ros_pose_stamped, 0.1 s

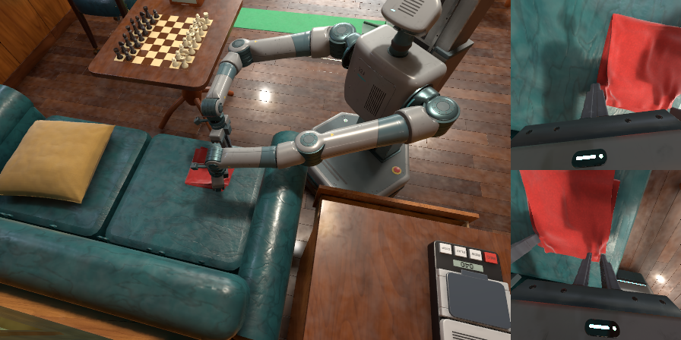R 649 -240 503, -5 19 -98, -71 -70 -10, 21. L 779 -114 465, 10 -7 -99, -39 -92 3, 0. Camera 885 471 1604, -22 -44 -87, -85 52 -5
right_pose: {position: {x: 0.6489, y: -0.2404, z: 0.5034}, orientation: {x: -0.920, y: 0.380, z: 0.059, w: 0.079}}
right_gripper: {position: 0.0208}
left_pose: {position: {x: 0.7790, y: -0.1139, z: 0.4648}, orientation: {x: 0.978, y: -0.200, z: 0.057, w: 0.025}}
left_gripper: {position: 0.0000}

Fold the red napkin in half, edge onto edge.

right_pose: {position: {x: 0.6485, y: -0.2428, z: 0.4991}, orientation: {x: -0.921, y: 0.379, z: 0.042, w: 0.075}}
left_pose: {position: {x: 0.7790, y: -0.1136, z: 0.4625}, orientation: {x: 0.978, y: -0.200, z: 0.058, w: 0.024}}
left_gripper: {position: 0.0004}
